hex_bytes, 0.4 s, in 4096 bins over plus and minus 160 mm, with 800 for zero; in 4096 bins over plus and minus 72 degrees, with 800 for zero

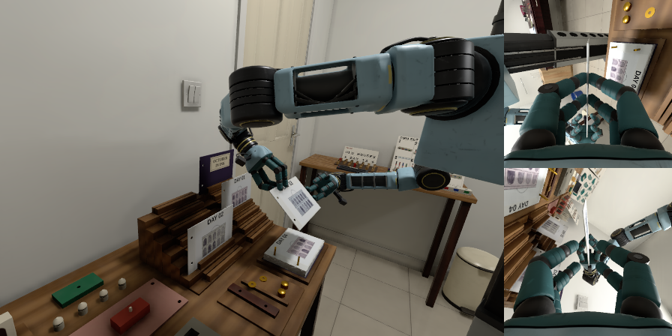R 235 276 751, -63 -10 -77, 49 -82 -30, 24, tips 19 -20 131, 19 20 131, -19 20 131, -19 -20 131. L 99 235 637, 67 62 -41, -53 79 31, 0, tips 18 5 129, 19 -6 130, -19 -6 130, -19 5 130. Base. Camera 454, 2 28 96, 100 -8 0

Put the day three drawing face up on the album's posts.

800800800800800800C988008008008008008008008008008008008007E47F382A814800800FEE7FF80A80F800800800800800800800800800800800800
